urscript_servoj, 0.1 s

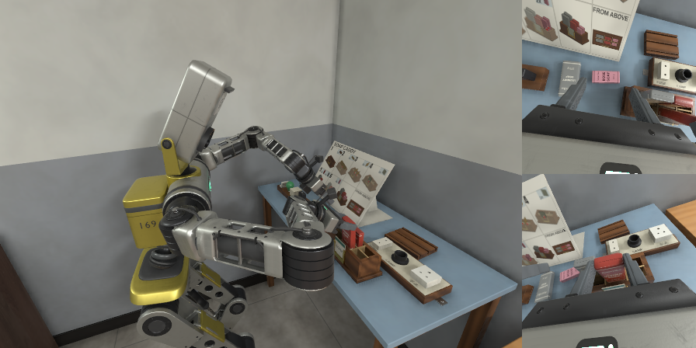R joints 100 45 -109 125 -157 67 98, 530 -124 172, 88 12 -46, 10 -99 -6, 49. L joints 104 23 -103 101 62 -78 -91, 545 67 167, 63 8 -77, 10 -99 -2, 76. Torso joints 330. Base. Camera 142 -724 628, 17 91 -38, 98 -21 -5
servoj([1.7511, 0.7794, -1.9056, 2.1736, -2.7322, 1.1730, 1.7132]) # right
rq_move(141) # right
servoj([1.8233, 0.4054, -1.7891, 1.7654, 1.0801, -1.3677, -1.5967]) # left
rq_move(78) # left
set_torso([0.330])
set_base([0.000, 0.000, 0.0000])

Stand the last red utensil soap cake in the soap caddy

servoj([1.7541, 0.7688, -1.9044, 2.1561, -2.7033, 1.1654, 1.6988]) # right
rq_move(169) # right
